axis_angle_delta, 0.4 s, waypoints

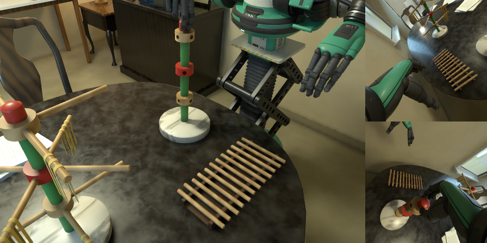R 526 72 384, 0 -1 -100, 41 91 -1, 23, tips 15 27 124, 24 67 125, 5 65 125, -10 40 60, -21 39 55. L 411 444 314, 0 0 -100, -100 0 0, 96, tips 15 12 123, 21 -106 124, 4 -106 125, -13 -107 122, -28 -104 102. Base. Camera 1019 674 627, -50 -61 -61, -78 63 0

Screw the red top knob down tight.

right position: -0.1 0.1 0.0; rotation: 0.00 -0.01 -1.00 52.1; gripper: 0.9; thumb: 0.2 2.2 -0.8; index: -0.2 -1.3 -0.4; middle: 0.0 -1.1 -0.5; ring: 0.0 0.1 -0.3; little: 0.0 0.1 -0.2
left position: 0.0 0.0 -0.1
base: 0.0 0.0 0.0
